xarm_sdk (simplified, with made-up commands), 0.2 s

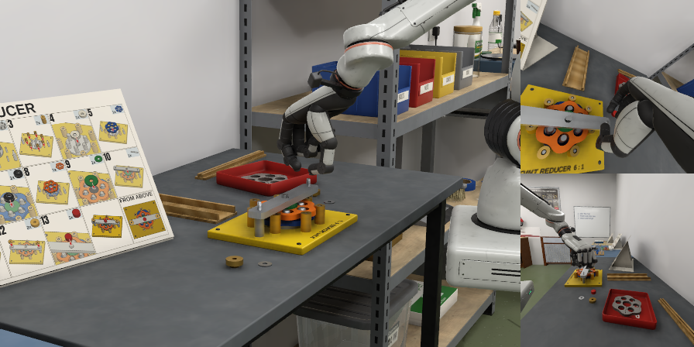R 469 52 92, 2 3 -100, 78 -63 0, 15, tips 24 40 154, 24 91 157, 9 61 105, -14 57 94, -30 55 84. Base. Camera 159 1693 501, 23 -94 -24, -97 -24 0
arm.set_servo_cartesian([469.2, 52.5, 92.3, 180.0, -2.2, 51.3])
arm.set_gripper_position(93)
arm.move_thumb(24.2, 40.1, 154.1)
arm.move_index(24.4, 91.3, 156.6)
arm.move_middle(9.0, 61.4, 105.1)
arm.move_ring(-14.0, 56.8, 93.9)
arm.move_little(-30.3, 55.3, 84.3)
base.move(0.0, 0.0, 0.0)

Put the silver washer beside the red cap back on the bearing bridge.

arm.set_servo_cartesian([460.4, 20.6, 91.0, 179.5, -1.2, 42.8])
arm.set_gripper_position(73)
arm.move_thumb(24.2, 43.1, 154.1)
arm.move_index(24.4, 88.3, 155.6)
arm.move_middle(9.0, 62.4, 105.4)
arm.move_ring(-14.0, 56.8, 92.9)
arm.move_little(-29.6, 55.3, 84.1)
base.move(0.0, 0.1, 0.0)
